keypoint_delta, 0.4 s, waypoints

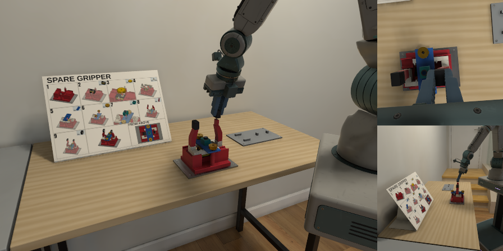R 92 234 771, -15 94 31, 91 0 42, 13. Base. Camera 415, 0 34 94, 100 -1 0

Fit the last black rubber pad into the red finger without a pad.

R500518499512499506488499495 B500500501
